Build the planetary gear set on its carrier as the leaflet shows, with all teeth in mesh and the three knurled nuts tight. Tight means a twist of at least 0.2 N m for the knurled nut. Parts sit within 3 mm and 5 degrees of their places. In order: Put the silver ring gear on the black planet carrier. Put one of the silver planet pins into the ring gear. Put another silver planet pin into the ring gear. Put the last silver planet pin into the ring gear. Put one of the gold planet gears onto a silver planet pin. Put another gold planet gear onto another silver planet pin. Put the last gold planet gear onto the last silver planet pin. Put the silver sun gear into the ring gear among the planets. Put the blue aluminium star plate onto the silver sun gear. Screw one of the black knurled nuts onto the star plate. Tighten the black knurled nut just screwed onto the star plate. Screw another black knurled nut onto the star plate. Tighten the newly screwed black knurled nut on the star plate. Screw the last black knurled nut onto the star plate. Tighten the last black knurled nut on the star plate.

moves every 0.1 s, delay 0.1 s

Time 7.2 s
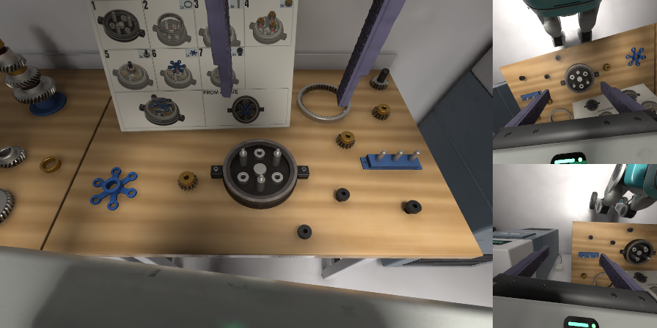C557 R605539293500600500401500511128e626491223 L512549306500600500401500511128e438489297 E507557

hold
B500500503
B500500513
B500500525
R499500501 B500500537
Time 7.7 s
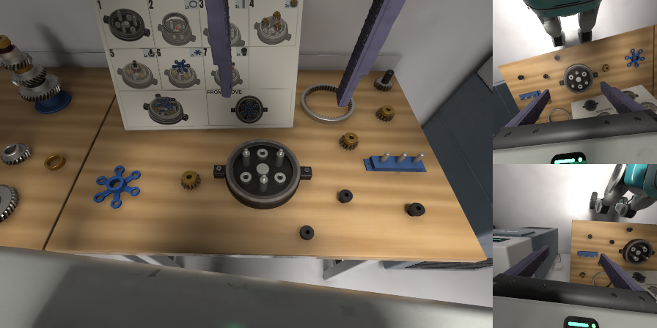C557 R605539293500600500401500511128e626491222 L512549306500600500401500511128e438489298 E507557

L499500500 B500500548
L499500500 B500500557
B500500565
R499500501 B500500570
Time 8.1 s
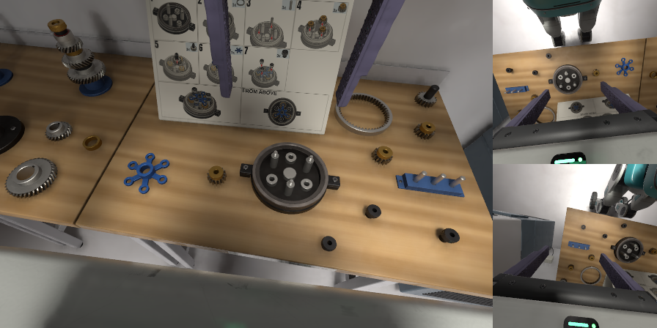C557 R605539293500600500401500511128e626491220 L511549306500600500401500511128e439489299 E507557

L499500500 B500500574
B500500575
B500500574
B500500571
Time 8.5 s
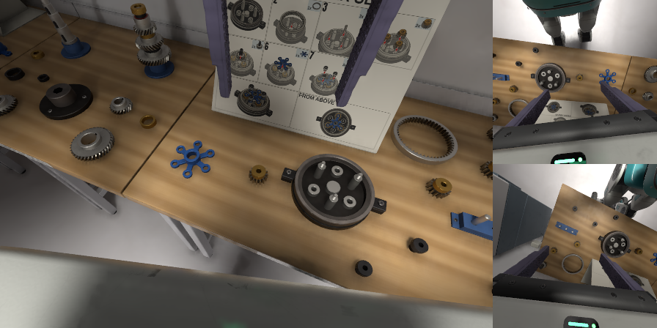C558 R605539293500600500401500511128e626490220 L511549306500600500401500511128e439489299 E507557

B500500566
B500500559
B500500550
R501500499 L501500500 B500500540
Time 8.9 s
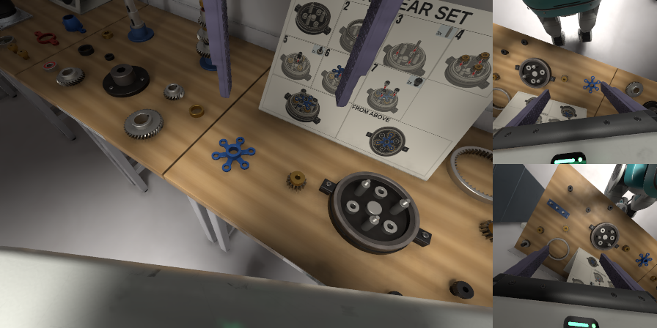C558 R605539293500600500401500511128e626490221 L511549306500600500401500511128e439489299 E507557

B500500528
B500500516
R501500499 L501500500 B497500506
B486500504
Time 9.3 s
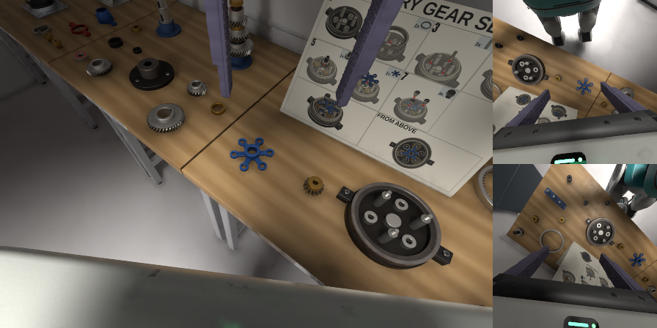C558 R605539293500600500401500511128e626490223 L512549306500600500401500511128e437489297 E507557

B471500508
B458499513
R499498497 B453499515
B457500514
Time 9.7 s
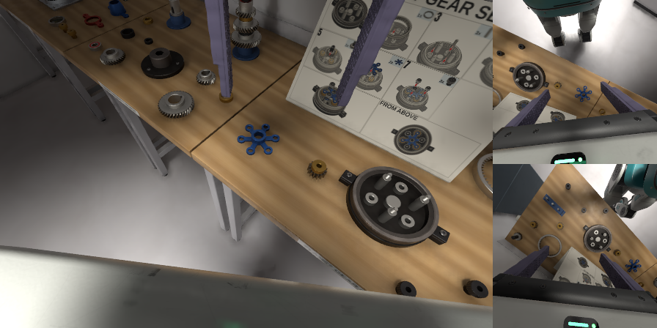C558 R606539293500600500401500511128e626491225 L512549306500600499401500511128e438489301 E507557

B469500510
B485500505
hold
hold
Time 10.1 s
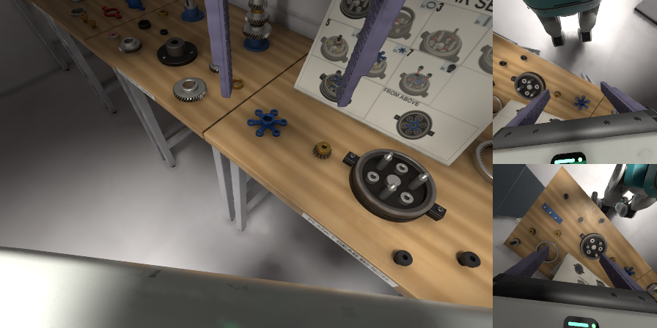C557 R606539293500600501401500511128e626491224 L512549306500600500401500511128e438489298 E507557

hold
hold
hold
hold
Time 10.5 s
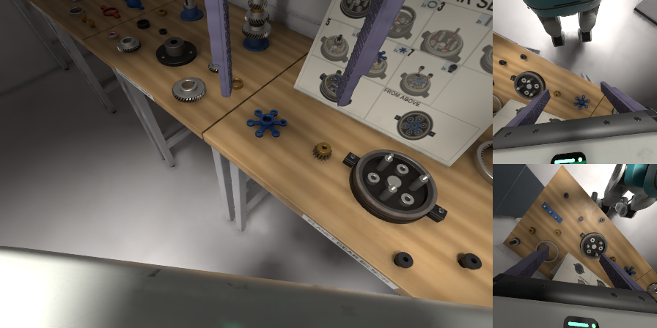C557 R605539293500600500401500511128e626491223 L512549306500600500401500511128e437489297 E507557

E499500
E486495
E459486
E426476
E402468
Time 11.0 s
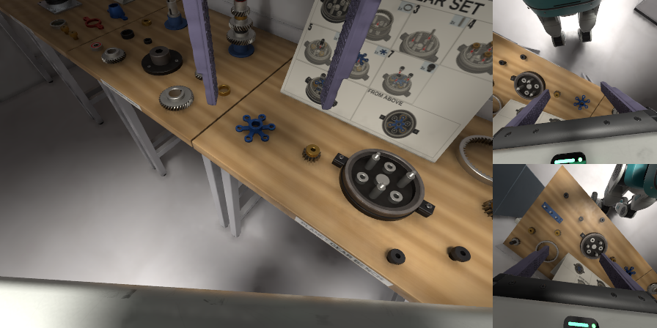C556 R599540302500600500400500501128e626491235 L504550306500600500400500502128e431490290 E501555

E396466
E410471
E441481
hold
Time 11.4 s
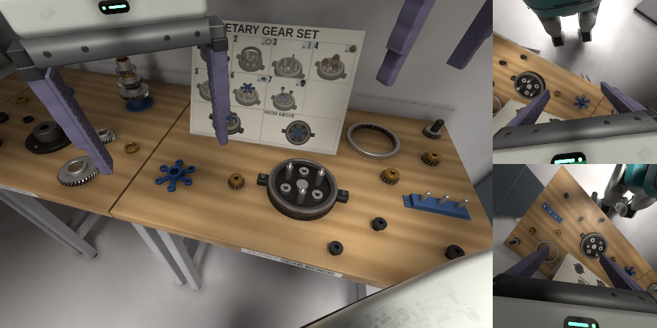C548 R561542334500600500408500460128e613494284 L473552299500600500408500461128e413492255 E477547

hold
hold
hold
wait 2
R504506509500508500460
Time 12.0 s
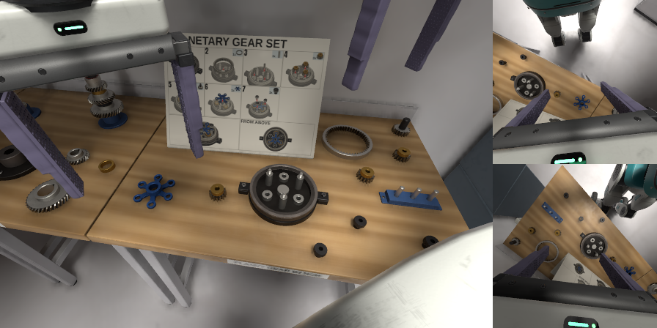C547 R554543338500600500411500454128e609495291 L468553297500600500411500455128e411493249 E473546

R509513518500516500460
R512521526500518500460
R514526531500518500460
R515528533500518500475
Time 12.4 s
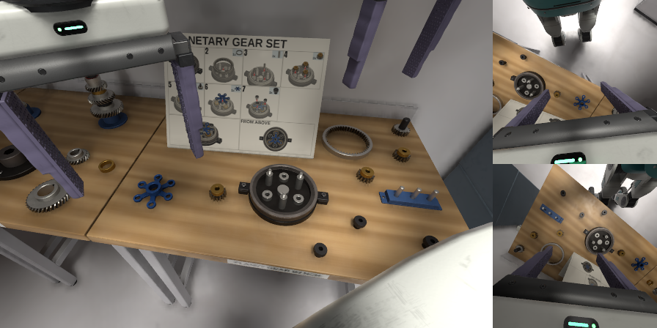C547 R557548345500600500404500472101e609496292 L468553297500600500411500455128e411493249 E473546

R516530533501518500500
R515532531501518500500
R514533530501518500500
R514534529501518500500
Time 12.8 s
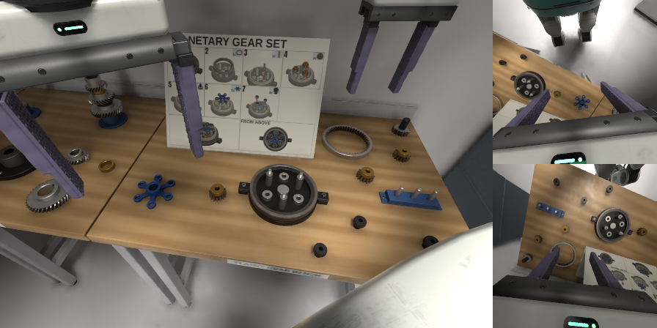C547 R564562359500600499400500500076e606499298 L468553297500600500411500455128e411493249 E473546

R513535528501518500500
R512537526501519500500
R511538524501519500500
R509540522501518500500
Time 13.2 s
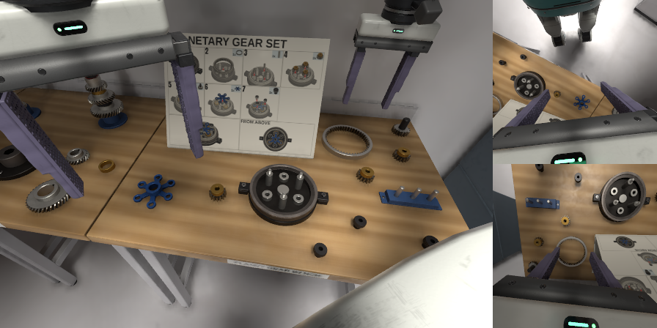C547 R570577371500600499404500528076e602502304 L468553297500600500411500455128e411493249 E473546

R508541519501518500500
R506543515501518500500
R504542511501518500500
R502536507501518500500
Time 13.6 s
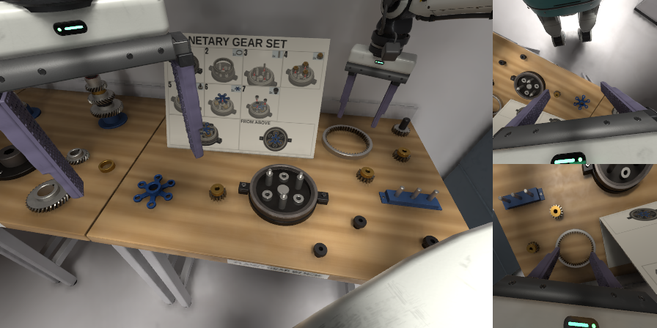C547 R574596379500600499415500553076e597508311 L468553297500600500411500455128e411493249 E473546

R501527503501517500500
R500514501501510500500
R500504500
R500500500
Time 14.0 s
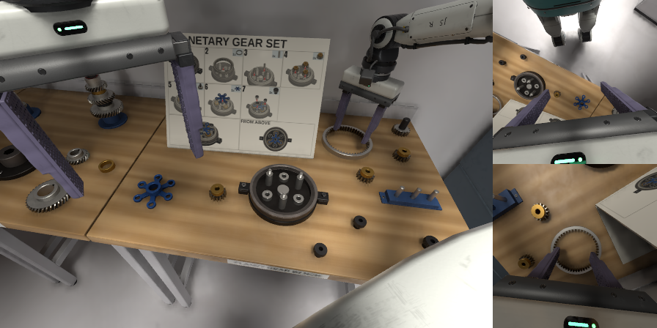C547 R574608381500600500430500571076e595512315 L468553297500600500411500455128e411493249 E473546

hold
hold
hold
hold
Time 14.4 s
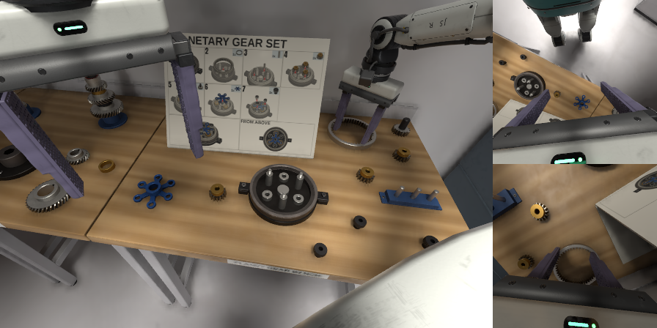C547 R574608381500600500430500571076e595512315 L468553297500600500411500455128e411493249 E473546

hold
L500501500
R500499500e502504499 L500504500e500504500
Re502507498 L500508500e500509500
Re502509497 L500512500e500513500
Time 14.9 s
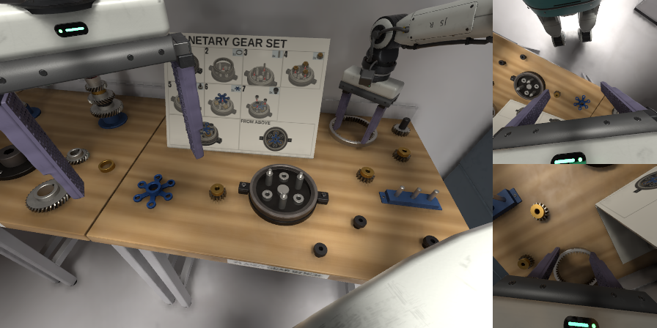C547 R574607382500600500430500571076e595512314 L468553297500600500411500455128e411493249 E473546

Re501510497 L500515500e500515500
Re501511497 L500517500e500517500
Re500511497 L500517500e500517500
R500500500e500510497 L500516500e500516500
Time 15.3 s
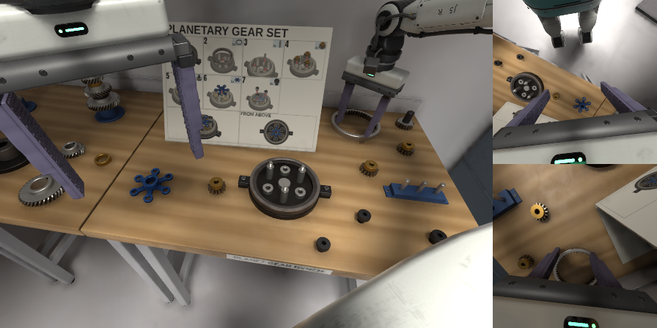C547 R574600381500600500430500571076e596510313 L468553297500600500411500455128e411493249 E473546

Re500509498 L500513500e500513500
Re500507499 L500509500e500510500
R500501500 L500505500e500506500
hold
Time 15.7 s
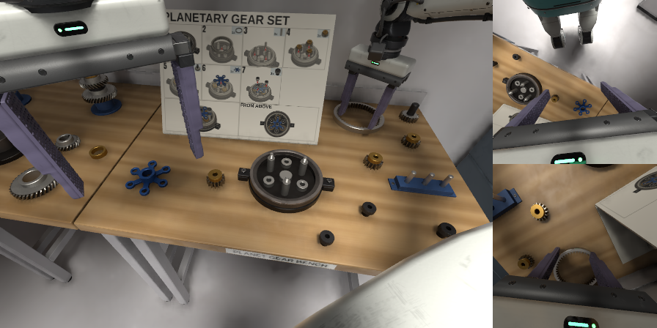C547 R574594381500600500430500571076e596508312 L468553297500600500411500455128e411493249 E473546

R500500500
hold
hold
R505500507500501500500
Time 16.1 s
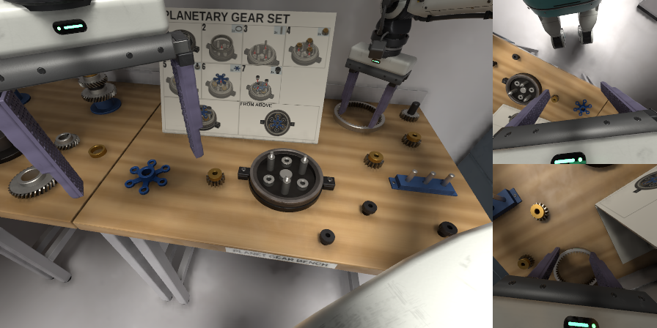C547 R574594381500600500430500571076e596508312 L468553297500600500411500455128e411493249 E473546

R510499516500502500500
R513498523500503500500
R516499526500503500500
R514501522500502500500
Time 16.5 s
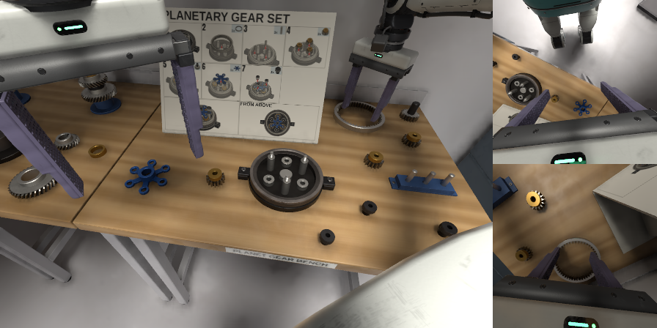C547 R579593389500600500432500573076e592510315 L468553297500600500411500455128e411493249 E473546

R510503517
R505503510501501500500
hold
hold
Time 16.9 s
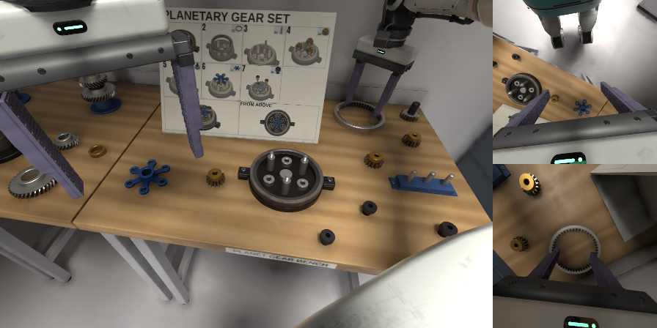C547 R583594395499600500434500575076e585516321 L468553297500600500411500455128e411493249 E473546

hold
hold
R501508500
R501515500
R500517500
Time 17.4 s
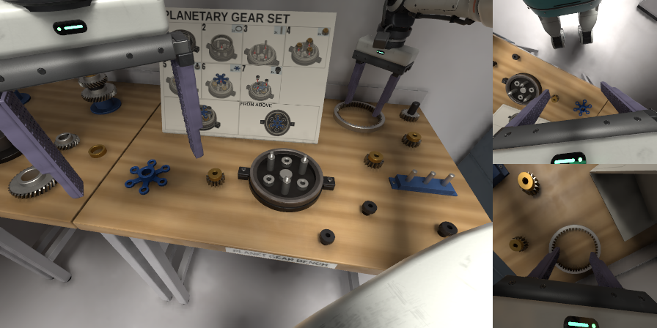C547 R583595395500600500434499575076e586516321 L468553297500600500411500455128e411493249 E473546

R499514501500500500526
R500509500
R500504500
hold
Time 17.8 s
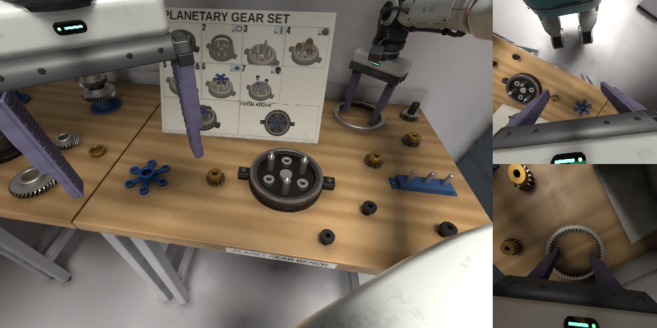C547 R583601395500600500434500575076e585519321 L468553297500600500411500455128e411493249 E473546

R500500500
hold
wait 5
R500489496500501500500
R499477490500503500500
